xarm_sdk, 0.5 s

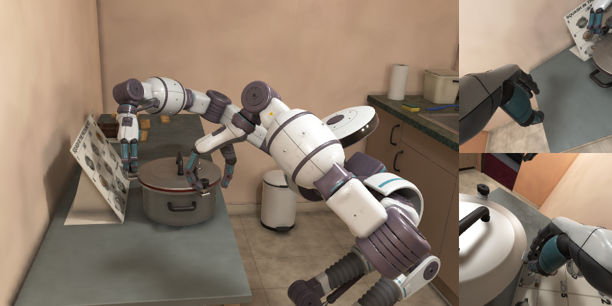R 803 -321 180, 1 0 -100, 39 92 0, 27, tips 22 33 154, 34 81 155, 9 80 155. L 700 119 279, 1 0 -100, -97 26 0, 47, tips 22 -24 153, 34 -91 155, 9 -91 154. Base. Camera 1144 1121 762, -41 -84 -34, -90 43 4
right.set_servo_cartesian([803.5, -320.9, 180.5, 180.0, 0.3, 157.3])
right.set_gripper_position(194)
right.move_thumb(22.2, 33.0, 153.9)
right.move_index(33.7, 81.1, 155.1)
right.move_middle(9.0, 80.0, 154.8)
left.set_servo_cartesian([699.6, 119.5, 278.6, -179.7, 0.2, -105.0])
left.set_gripper_position(332)
left.move_thumb(21.8, -24.5, 153.2)
left.move_index(33.6, -91.4, 154.6)
left.move_middle(9.2, -91.4, 154.1)
base.move(0.0, 0.0, 0.0)

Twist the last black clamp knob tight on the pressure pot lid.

right.set_servo_cartesian([802.0, -321.4, 180.2, 180.2, 0.2, 117.0])
right.set_gripper_position(73)
right.move_thumb(23.4, 54.2, 147.4)
right.move_index(32.7, 72.6, 152.0)
right.move_middle(8.1, 72.0, 150.8)
left.set_servo_cartesian([698.6, 119.1, 279.4, -179.7, 0.1, -105.0])
left.set_gripper_position(335)
left.move_thumb(21.4, -24.3, 153.2)
left.move_index(34.3, -91.7, 154.6)
left.move_middle(8.7, -92.1, 154.0)
base.move(0.1, 0.0, 0.0)
